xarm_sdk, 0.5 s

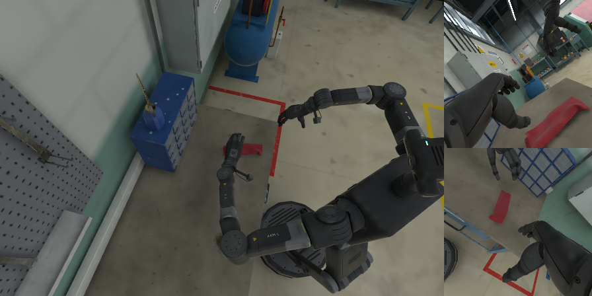R 470 -47 176, -10 -11 -99, 66 74 -14, 96, tips 15 -12 123, 21 106 124, 4 107 125, -13 107 121, -28 104 102. L 516 237 142, 48 -50 -72, -49 52 -70, 70, tips 15 -4 124, 21 -89 126, 4 -89 125, -12 -90 122, -27 -90 109. Camera 84 637 1169, 39 -27 -88, -51 -86 4
right.set_servo_cartesian([469.7, -47.0, 176.2, -171.8, 0.0, 138.1])
right.set_gripper_position(850)
right.move_thumb(15.0, -12.0, 123.0)
right.move_index(21.3, 105.8, 124.2)
right.move_middle(4.0, 106.6, 125.0)
right.move_ring(-12.6, 107.0, 121.5)
right.move_little(-27.7, 103.9, 102.5)
left.set_servo_cartesian([515.6, 237.1, 142.0, -135.7, 0.2, -136.5])
left.set_gripper_position(618)
left.move_thumb(14.9, -4.0, 124.3)
left.move_index(21.4, -88.6, 125.5)
left.move_middle(3.9, -88.9, 125.2)
left.move_ring(-12.4, -89.5, 121.6)
left.move_little(-27.4, -89.8, 109.0)

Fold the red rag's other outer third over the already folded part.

right.set_servo_cartesian([469.3, -47.0, 176.5, -171.8, 0.0, 138.0])
right.move_thumb(15.0, -12.2, 123.4)
right.move_index(20.7, 105.3, 124.5)
right.move_middle(4.0, 105.9, 125.1)
right.move_ring(-12.5, 107.2, 121.6)
right.move_little(-27.7, 104.1, 102.5)
left.set_servo_cartesian([463.4, 260.9, 164.3, -135.7, 0.2, -138.1])
left.set_gripper_position(620)
left.move_thumb(15.0, -3.6, 124.4)
left.move_index(21.4, -88.8, 125.5)
left.move_middle(3.9, -89.1, 125.2)
left.move_ring(-12.4, -89.6, 121.6)
left.move_little(-27.8, -91.3, 108.9)
